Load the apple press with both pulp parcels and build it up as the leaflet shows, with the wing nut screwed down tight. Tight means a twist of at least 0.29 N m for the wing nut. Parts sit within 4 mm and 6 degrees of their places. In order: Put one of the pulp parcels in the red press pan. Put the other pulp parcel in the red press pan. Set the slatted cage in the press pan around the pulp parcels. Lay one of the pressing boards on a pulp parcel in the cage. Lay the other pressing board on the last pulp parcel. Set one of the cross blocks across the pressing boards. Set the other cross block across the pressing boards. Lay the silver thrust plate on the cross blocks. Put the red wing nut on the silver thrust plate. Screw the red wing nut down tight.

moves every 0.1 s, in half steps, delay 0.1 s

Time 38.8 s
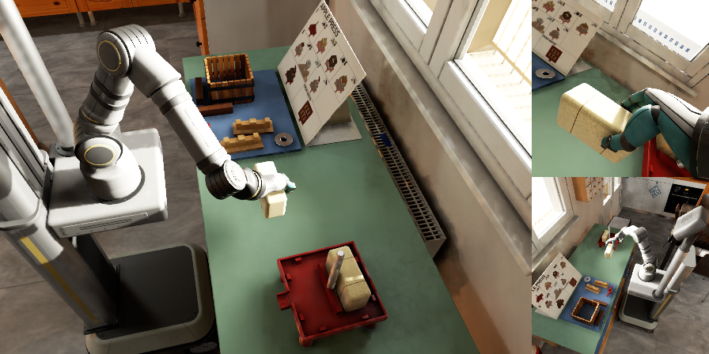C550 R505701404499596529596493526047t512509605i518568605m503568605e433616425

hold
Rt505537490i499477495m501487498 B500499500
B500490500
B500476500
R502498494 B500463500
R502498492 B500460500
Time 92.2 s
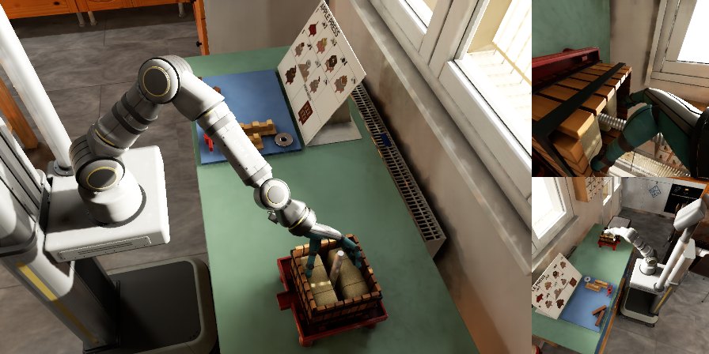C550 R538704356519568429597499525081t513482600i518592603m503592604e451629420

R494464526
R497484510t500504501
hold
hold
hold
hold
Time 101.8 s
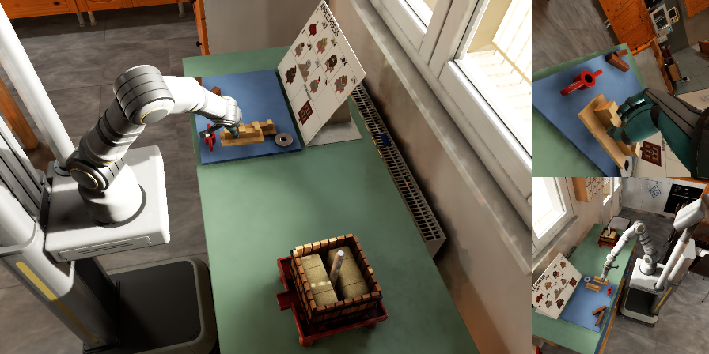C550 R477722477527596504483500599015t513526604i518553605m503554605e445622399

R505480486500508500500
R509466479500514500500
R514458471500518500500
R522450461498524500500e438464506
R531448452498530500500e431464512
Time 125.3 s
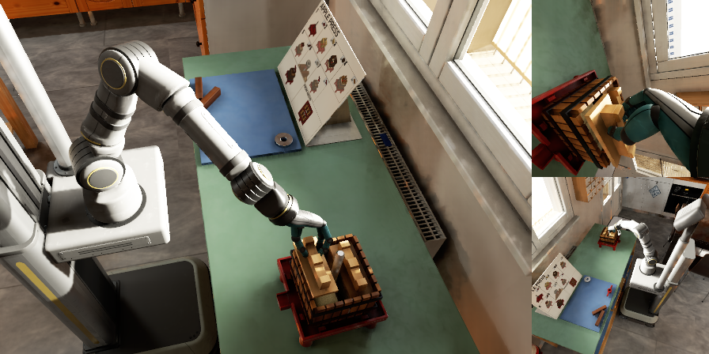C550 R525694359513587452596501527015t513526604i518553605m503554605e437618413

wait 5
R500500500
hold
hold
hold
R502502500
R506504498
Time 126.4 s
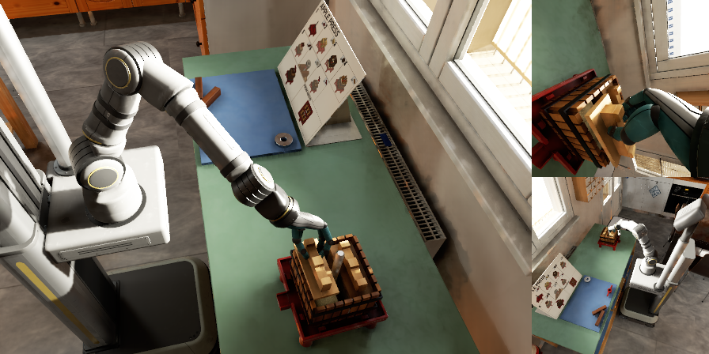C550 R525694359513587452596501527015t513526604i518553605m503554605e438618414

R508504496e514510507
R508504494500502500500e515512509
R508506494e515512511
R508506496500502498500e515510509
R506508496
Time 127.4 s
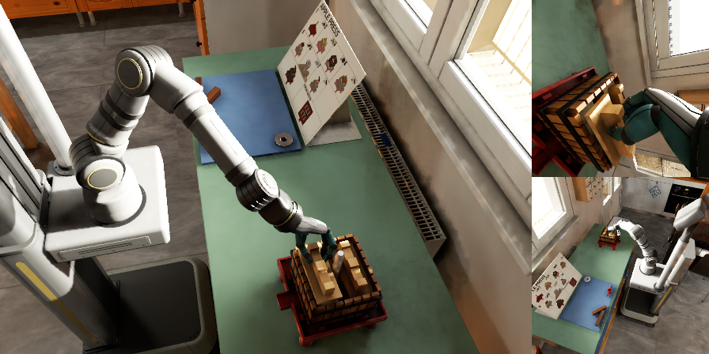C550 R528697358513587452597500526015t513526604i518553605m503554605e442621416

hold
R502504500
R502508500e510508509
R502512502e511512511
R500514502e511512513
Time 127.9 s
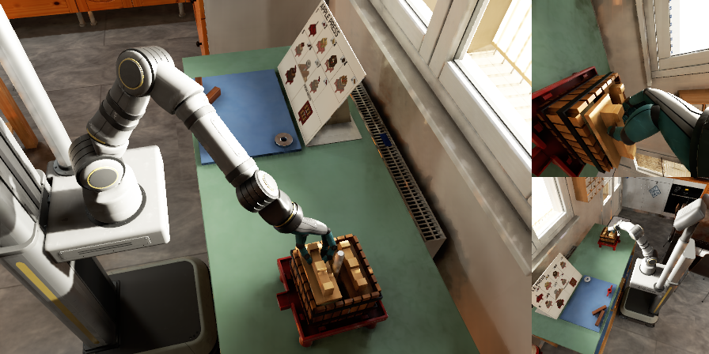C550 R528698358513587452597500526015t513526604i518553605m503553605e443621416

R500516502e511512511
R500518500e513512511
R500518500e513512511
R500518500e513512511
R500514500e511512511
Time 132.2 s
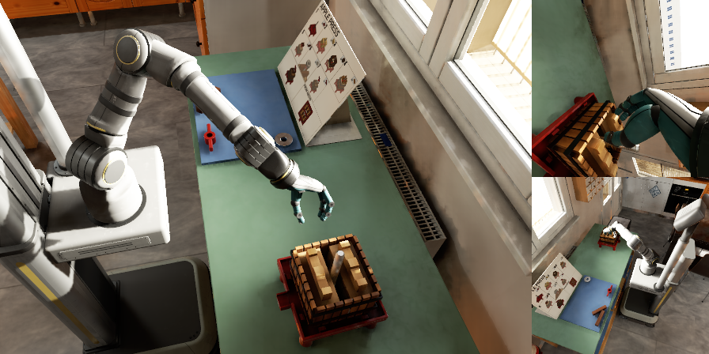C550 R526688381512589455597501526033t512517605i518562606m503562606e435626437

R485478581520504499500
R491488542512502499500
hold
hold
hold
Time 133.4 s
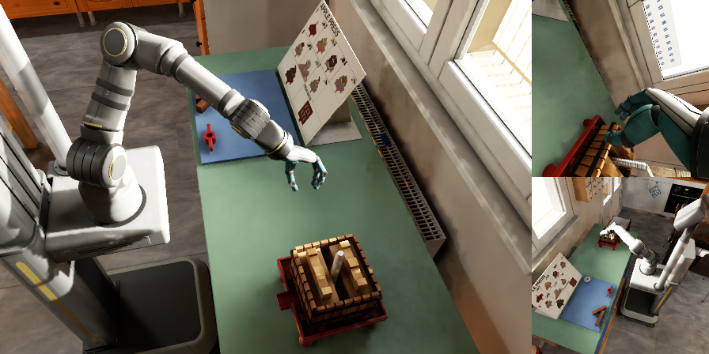C550 R523683396511594467597497523033t512517605i518562606m503562606e427626443

R500500500
R500496504
R501492512502498498500
R501484524504498498500
R502478536506496496500e478488497
R499470548508496496500e470484494
R499464558512496497500e464480492
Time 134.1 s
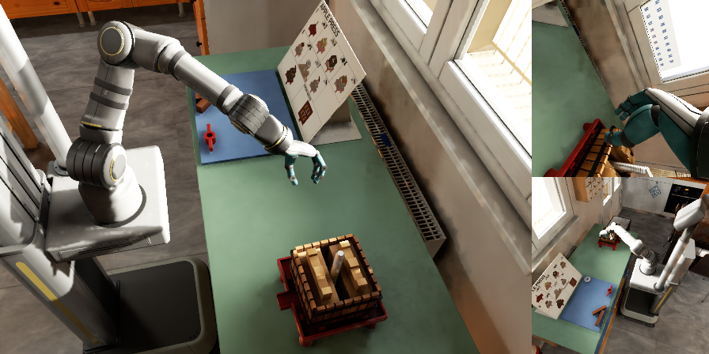C550 R523681400512594468597496524033t512516605i518562606m503562606e425626444

R494456566514494497500e459480489
R492452574516494497500e455478487
R487448581518494497500e449476481
R483446587522494497500e447476477
R477444591524494499500e446474469
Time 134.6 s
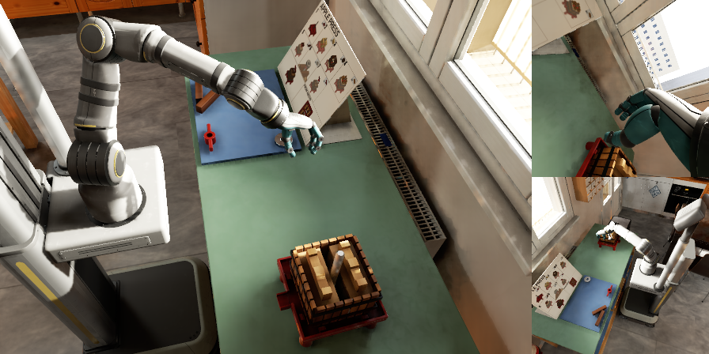C550 R521671417516597480596490528033t512516605i518562606m503562606e414620440

R473444591526494502500e448472461
R467444590528494504500e451472453
R465448588530496506500e455472447
R461452586529496510500e464474440
R461460584529498514500e474476434
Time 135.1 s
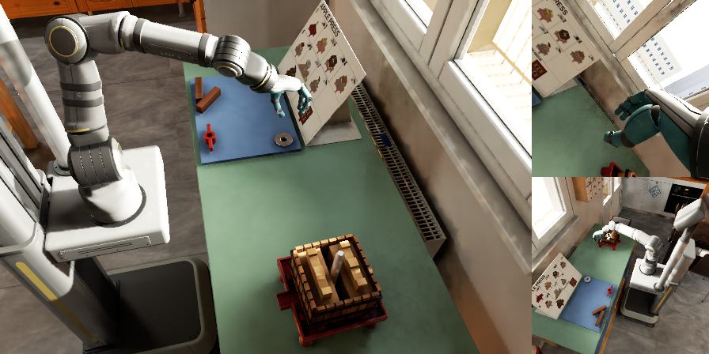C550 R514660436515599498595486529033t512516605i518562606m503562606e405615433

R461468580529498516500e484478431
R461476578529500520500e496480432
R464488574527502524500e508482432
R467498574524504528500e522486435
R469512574520506529500e534490442
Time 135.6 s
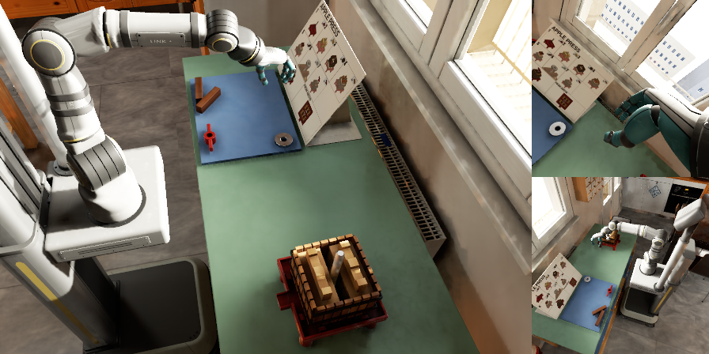C550 R505653454503598519596492527033t512516605i518562606m503562606e402611419

R471524576516506531500e545494453
R473538579510508531500e554498467
R473550583506508530500
R473564585500510530500
R469572588494512528500e565510512
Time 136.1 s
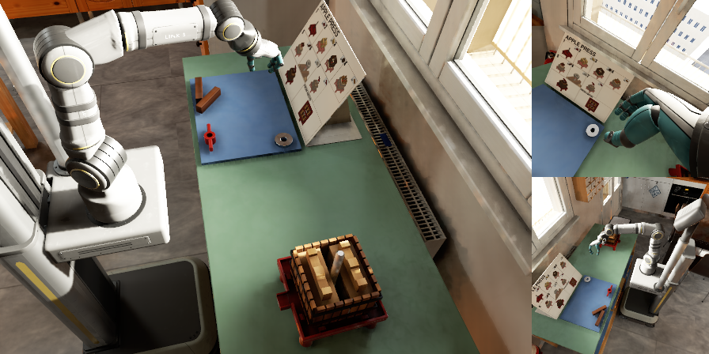C550 R498659471483594529597511522033t512516605i518562606m503562606e411610409

R465580590491512523500e562514528
R458588594485512519500e553518545
R454594595481512513500e547522557
R448594593480512507500e536526566
R444594591480510499500e524528574
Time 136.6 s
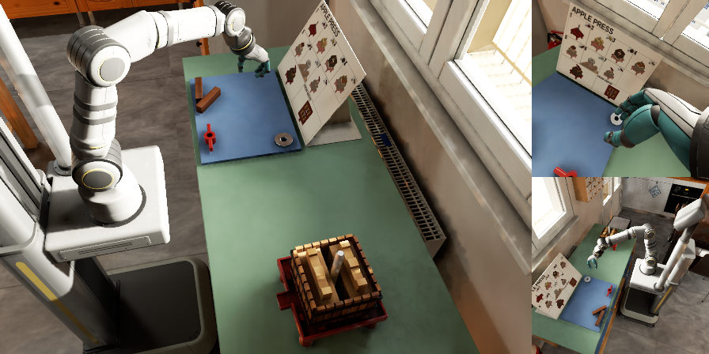C550 R489676490469592524595529512033t512516605i518562606m503562606e425613415

R439592586480510493500e511528579
R435588582481508487500e499530582
R433582578483506481500e487532581
R431574574485502477500e477532579
R432566570488500473500e467532576
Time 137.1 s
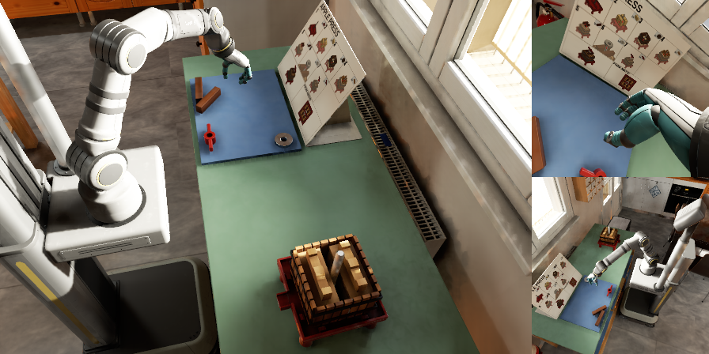C550 R476696508475596512597525501033t512516605i518562606m503562606e427619432

R432558566492498471500e460532570
R432550562496496470500e452532563
R432542558500494468500e447532555
R433534554504492470500e445530547
R435528550506492472500e445528541
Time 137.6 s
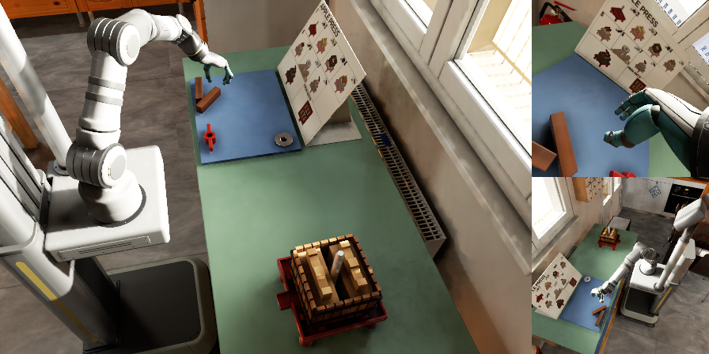C550 R462709522496600505600504501033t512516605i518562606m503562606e418626447

R439520544508490474500e448526535
R443516541507490476500e450524529
R450512535507490478500
R456508529507492482500
R465506524507492486500
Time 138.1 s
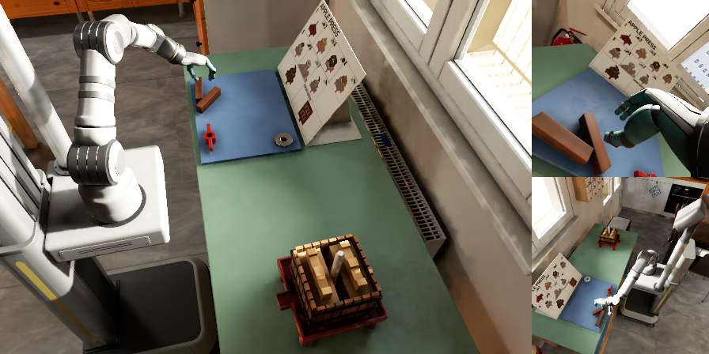C550 R448714533516598511598483508033t512516605i518562606m503562606e406633455

R471504516507494490500
R481502511504496492500
R490500505
hold
hold
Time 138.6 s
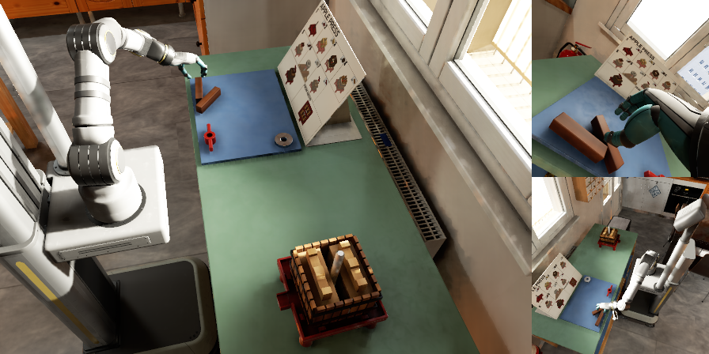C550 R443715536522596515597477511033t512516605i518562606m503562606e403634456

hold
R502518498502498500500
R502536498
R500550498
R500552498
R498554498
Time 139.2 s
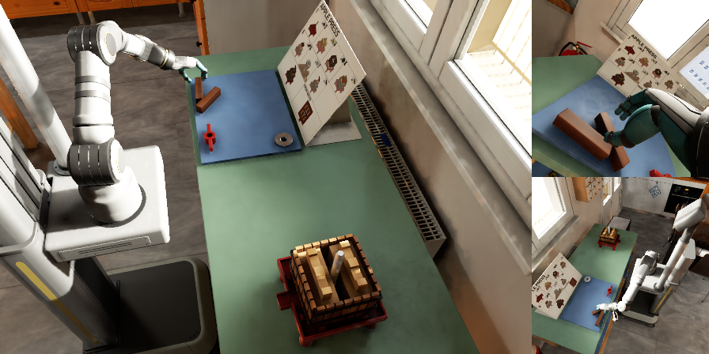C550 R443721537522596516596476512033t512516605i518562606m503562606e402637458

R500552498
R502544500
R504534500
R504528500
R502526498
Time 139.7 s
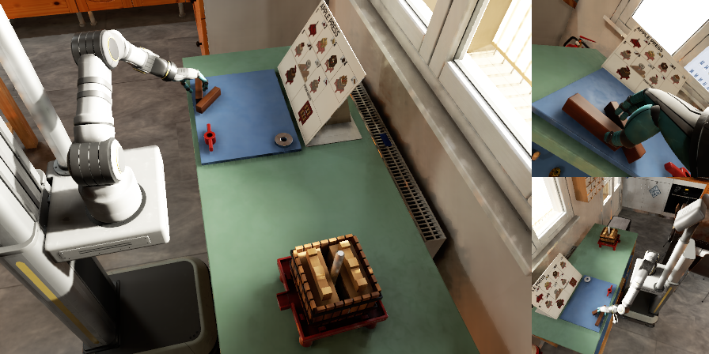C550 R443730537522596516596476512033t512516605i518562606m503562606e401642461

R502526498
R500524498
R500518498
hold
hold
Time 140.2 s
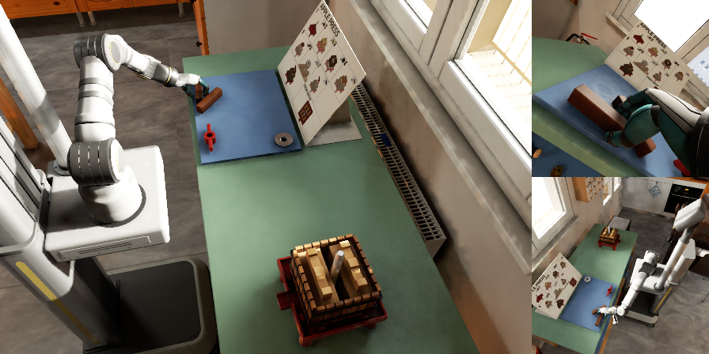C550 R443736537522596516596476512033t512516605i518562606m503562606e401646463

hold
R502498498t501505500i500496500m501496500
Rt501507500i500494500m500494500
Rt500507500i500494500m500494500
Rt500506500i500494500m500494500
Rt500503499i500497499m500498499
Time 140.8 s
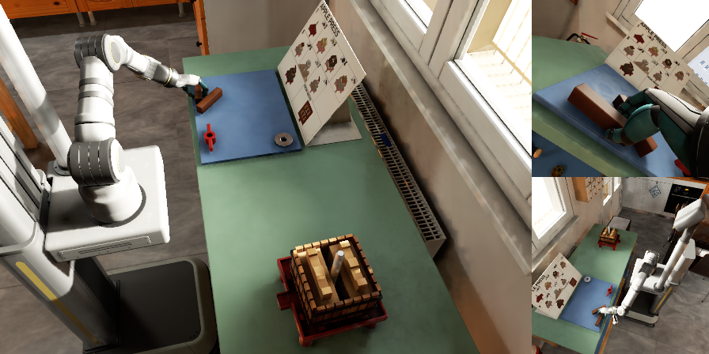C550 R443736537522596516596476512023t513522605i518557606m503557606e401646463

Rt501510497i500493498m500497498
Rt502518494i500489496m500495497
Rt502520493i499488496m500494497
Ri499488496m501493498
hold
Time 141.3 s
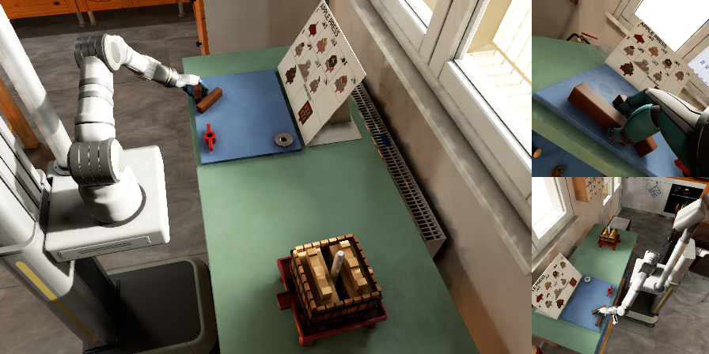C550 R443736537522596516596476512019t513524604i518555605m503555605e401646463

hold
hold
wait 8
R500492498
R500488498
R498476498
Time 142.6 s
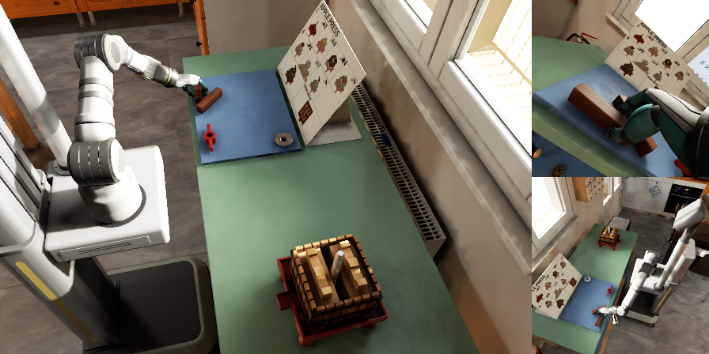C550 R443735537522596516596476512019t513524604i517555605m504555605e401646463

R498466500
R498450498
R500440496
R500452496
R502472498
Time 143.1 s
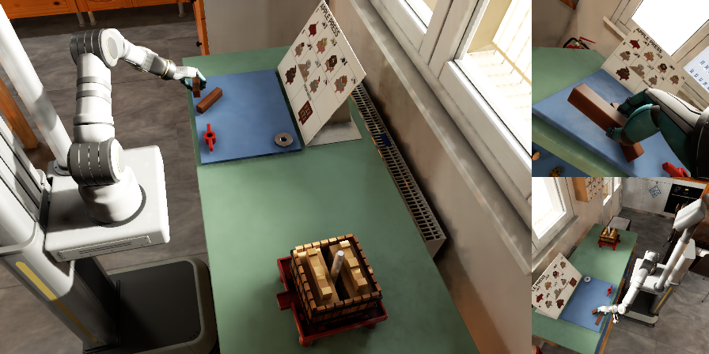C550 R442726536522596516596476512019t513524604i517555605m504555605e401639460

hold
hold
hold
R506492494500502500500
R515484491500504500500
R525472485500508500500
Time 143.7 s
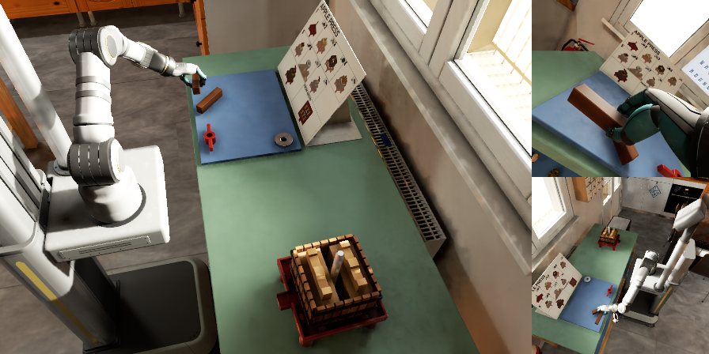C550 R442724536522596516597476511019t513524604i518555605m504555605e401639459

R533466478502512500500
R544458469502514500500
R553452459500516500500
R559450451500518500500
R561454448500520500500
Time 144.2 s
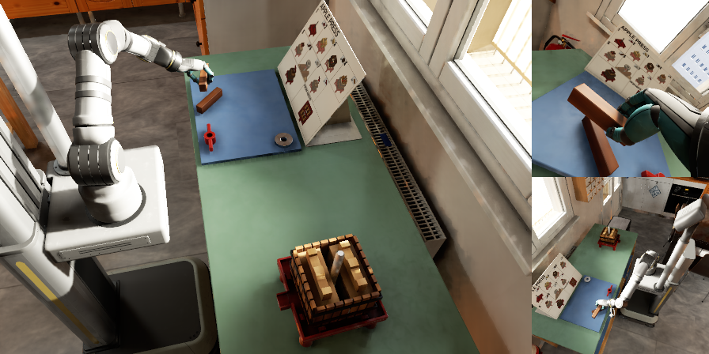C550 R451716530523596514597476502019t513524604i518555605m504555605e404634456

R559458445502520500500
R557460443500520500500
R556462439500520502500
R554464439500520502500
R554468435500520500500
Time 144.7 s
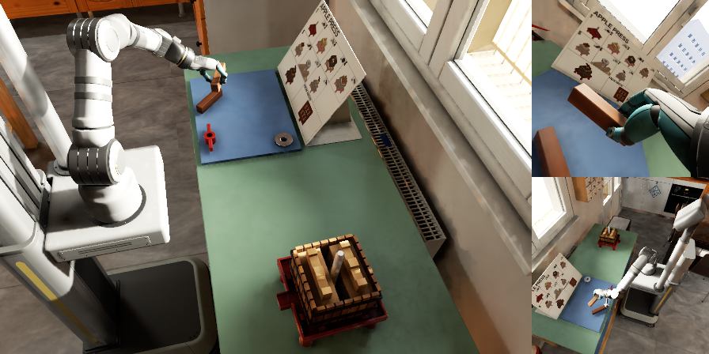C550 R463707518524596511597477488019t513524604i518555605m504555605e407627450

R554470433500520500500
R554472429500520500500
R554474429502520500500
R554476429502520500500
R552478429500520500500
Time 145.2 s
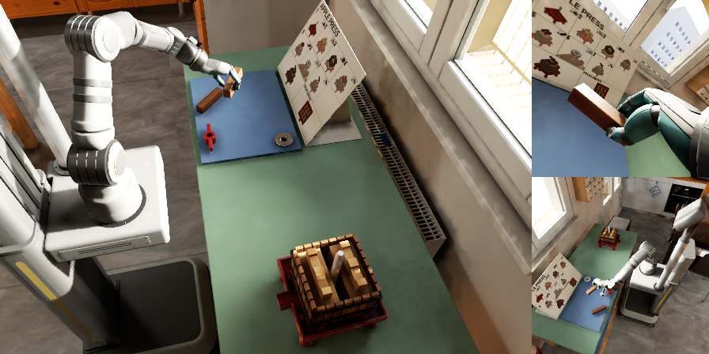C550 R475701504526596508594477473019t513524604i518555605m504555605e411622443

R548480429500520502500
R546480427500520502500
R544480427500520500500
R547478425500520500500
R545480423500520500500
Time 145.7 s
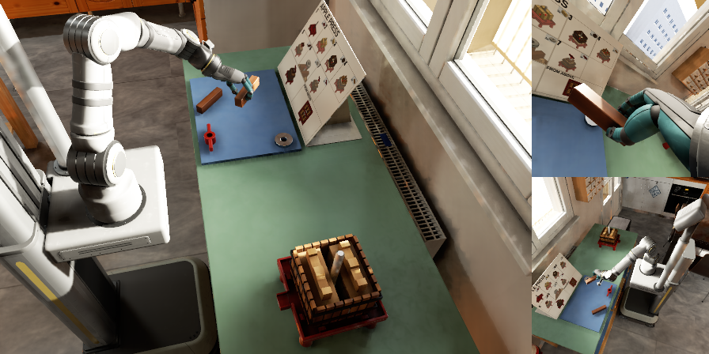C550 R487697487526596504588478458019t513524604i517555605m504555605e414617436

R545484423502520500500
R541486422502520500500
R541486420500518500500
R539486418500518500500
R541484418500520500500
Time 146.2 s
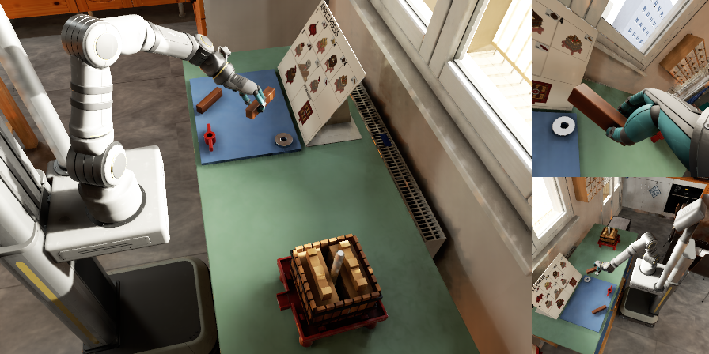C550 R496694470527596501581478446019t513524604i517555605m504555605e415615430

R539486418500520500500
R537486418500520500500
R537488418500520500500
R537488420502520502500
R537490420502520502500
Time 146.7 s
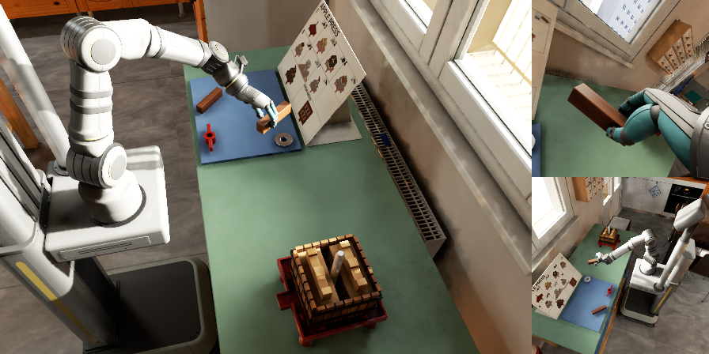C550 R503691454526596498573478436019t513524604i517555605m504555605e417614426

R535490418500520500500
R533492416500520500500
R531492414500520500500
R529494416500518500500
R527494415500518500500
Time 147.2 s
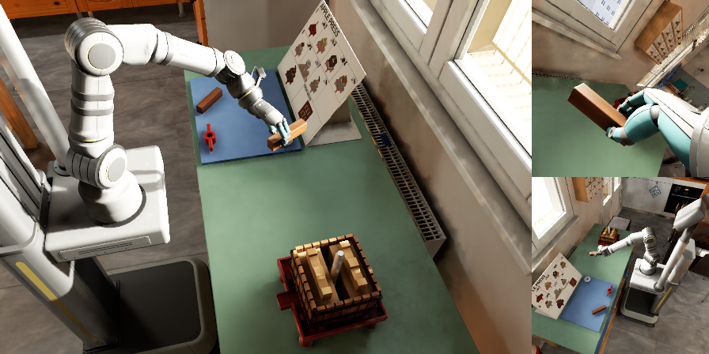C550 R511689437525597495563480425019t513524604i518555605m504555605e419613423

R525494415500520500500
R523492411502520500500
R521494411502520500500
R519494409500520500500
R517496411500520500500
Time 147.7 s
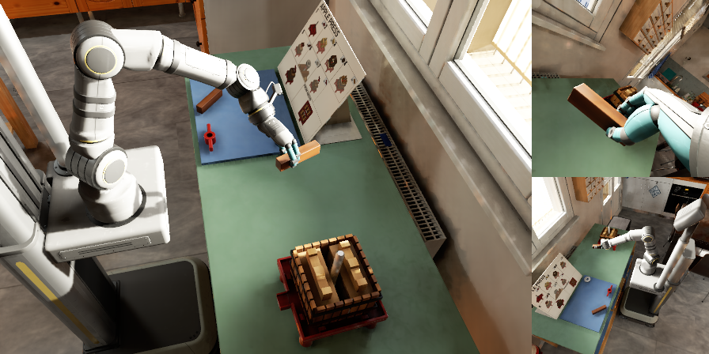C550 R516688418524597492552481417019t513524604i517555605m504555605e421613420

R517496411500520500500
R515498413500518500500
R513500411500518500500
R511500411500520500500
R511500411500520500500
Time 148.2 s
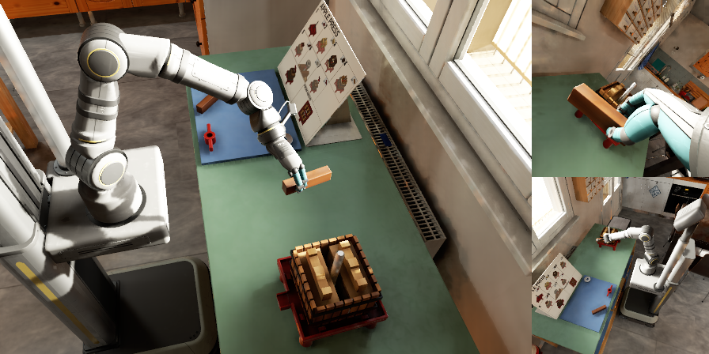C550 R520688399522597489540481410019t513524604i517555605m504555605e425614419

R509500412500520500500
R507500416500518500500e522508503
R506500432e520508503
R509502448500506500500
R513504455
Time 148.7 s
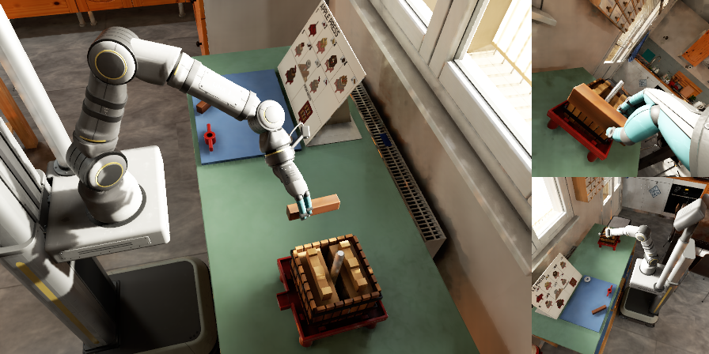C550 R521688381520597486528481406019t513524604i517555605m504555605e430615419

R517508447
R524510433
R527512421
R527512421
R524510429
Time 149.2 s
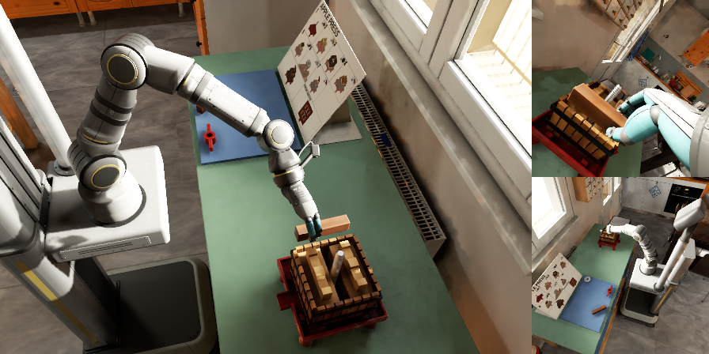C550 R527691366520597486527481406019t513524604i517555605m504555605e438619418

R519508445
R514504459
R507502476
R503500488
hold
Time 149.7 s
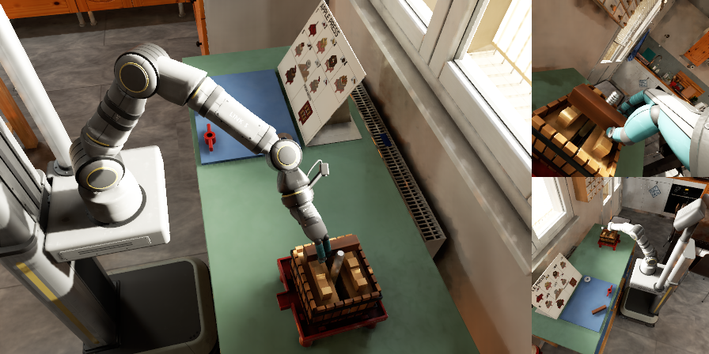C550 R530692358520597486528481406019t513524604i518555605m504555605e442621416

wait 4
R500500500
R500500502
hold
hold
hold
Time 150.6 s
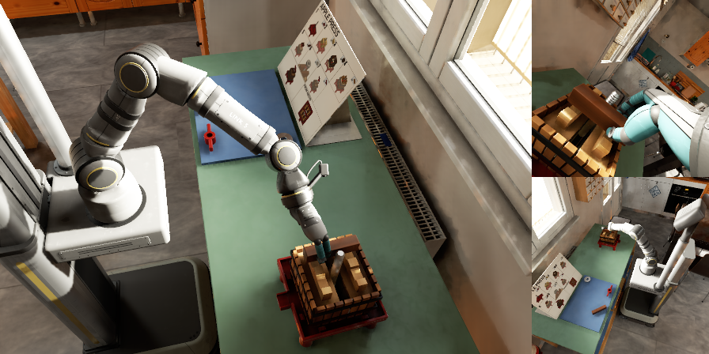C550 R529692358520597486527481406019t513524604i517555605m504555605e442621416

R502502496
R504506494502502500500
R508508492
R508510494500502502500
R506510496
R502512498t503519494m499494498
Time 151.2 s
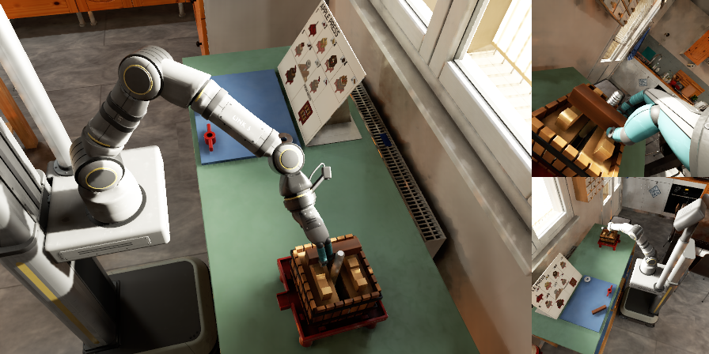C550 R531693357519597486527481405019t513524604i517555605m504555605e444622415

hold
hold
hold
hold
R500502498
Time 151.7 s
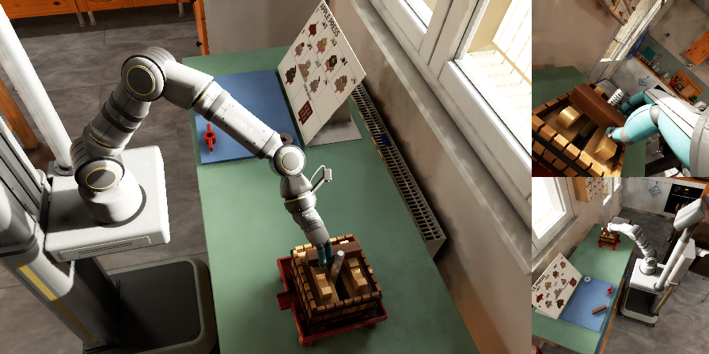C550 R531695357519597486527481405019t514524604i517555605m503555605e445623416

R500504498
R500506498
R500506500
R502506500
R502506500t501519494m500495499
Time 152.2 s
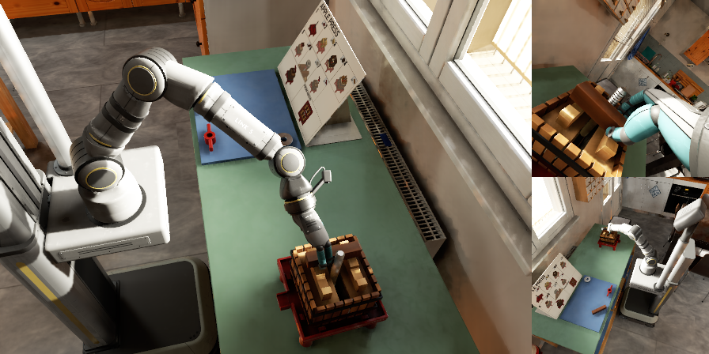C550 R531696357519597486526481405019t514524604i517555605m503555605e445623416

hold
R500504498
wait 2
Rt500514496i500491498m501496499
Rt500505499i500497500m500499500
Rt500499500i500501500m500501500
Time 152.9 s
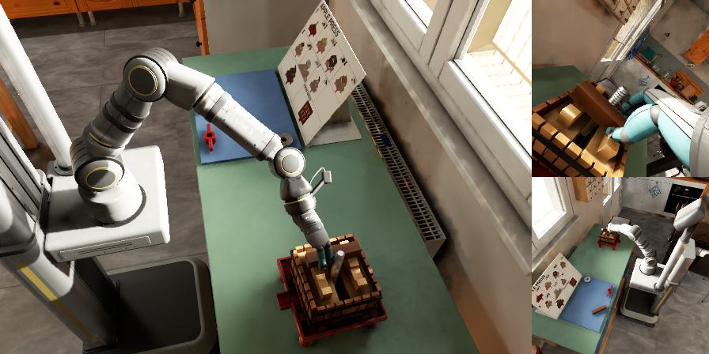C550 R531696357519597486527481405019t513523604i517556605m502555606e445624416

hold
Rt500499500i500502500m500502500
Rt500498500i500502500m500503500
Rt500496500i500504500m500504500
Ri500502500
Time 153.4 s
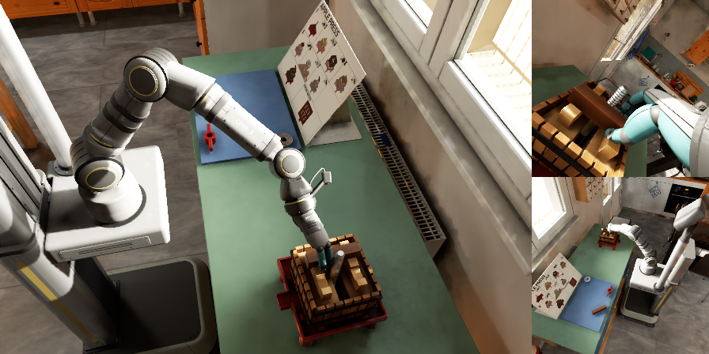C550 R531697357519597486527481405025t514521605i518558605m502558606e446624416

Rt500497500i500500499
Ri500499500
Rt500498500
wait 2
R500498500
R500496500
R500490500t500500499
R498484500t500501500m500501500
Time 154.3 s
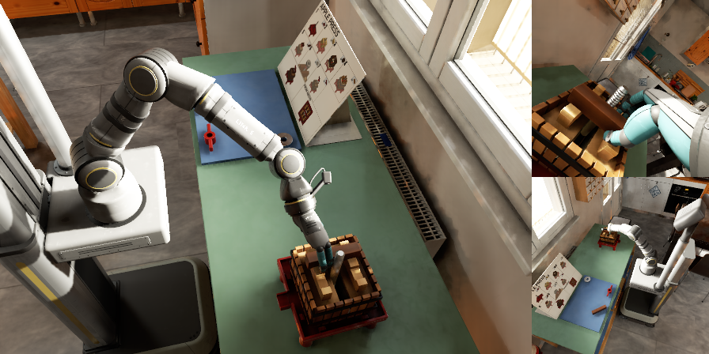C550 R531697357519597486527481405031t514517605i518559605m502561606e445624416

R494470498t499501500m500500499
R490456501i500501500m501500499
R479444519
R472442536
R476456537
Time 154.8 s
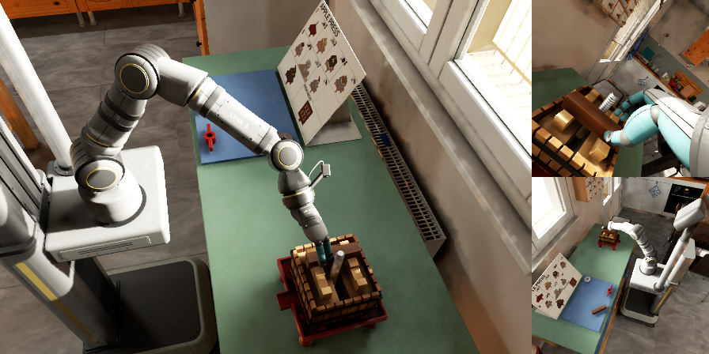C550 R529690358519597486526481405030t513518604i518560605m503561605e441620415

hold
hold
hold
hold
R501500512t500495500i500505500m500505500
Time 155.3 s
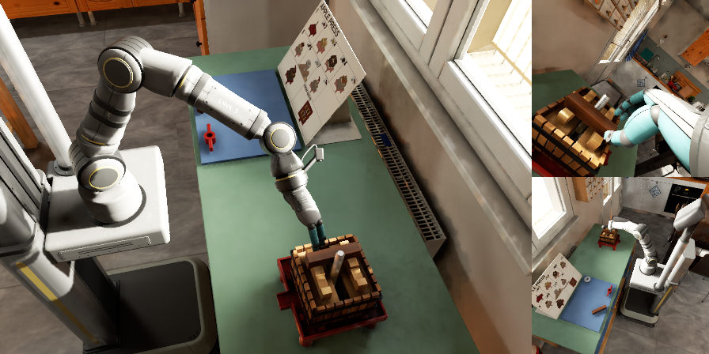C550 R526684362519597486527481405030t513518604i518560605m503561605e436617415

R500500528502496500500
R499498548502494500500
R498498562502492500500
R497498584502490502500
R494500602504488502500
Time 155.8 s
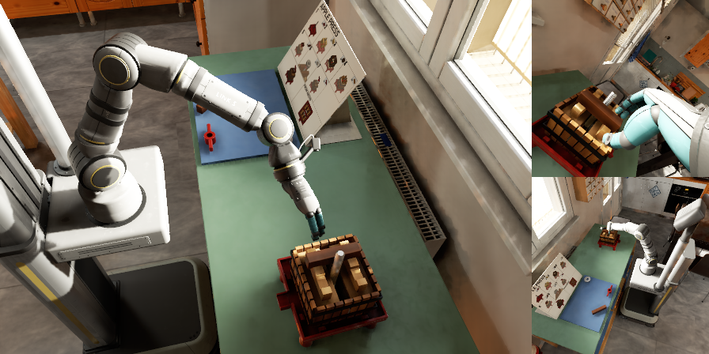C550 R526684371520597488530482406040t513513604i518565605m503566605e433616416

R489500614504486502500
R485500615504486502500
R481502613504486502500
R479504611504488502500
R475504613504486502500
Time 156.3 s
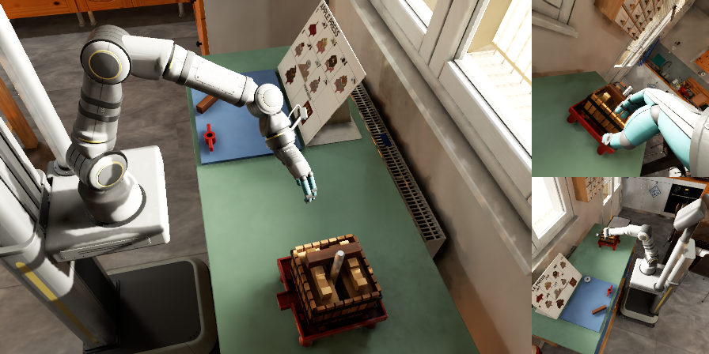C550 R522684395520598492539485409040t513513604i518565605m503566605e427614418

R473504615504486502500
R471504612504486502500
R471506610504488502500
R469510608504488502500
R465512608504486502500
